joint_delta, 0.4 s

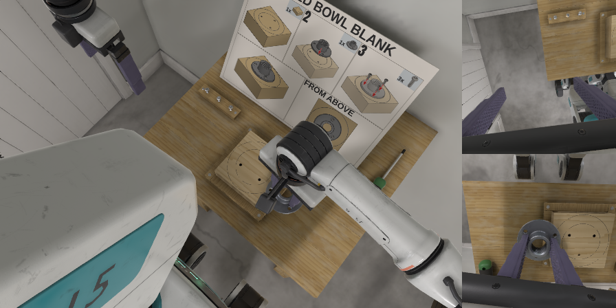R joints 103 22 -90 107 -77 91 -88, 383 -44 901, 0 0 -100, 12 99 0, 40. L joints 1 124 21 112 130 -95 30, 330 358 1038, 0 0 -100, 0 -100 0, 128. Torso joints 257. Base. Camera 196 -101 1641, 23 25 -94, 65 -76 -5

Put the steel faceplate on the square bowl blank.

R495433503447494499487490 L501500500501500500500500 B500500500
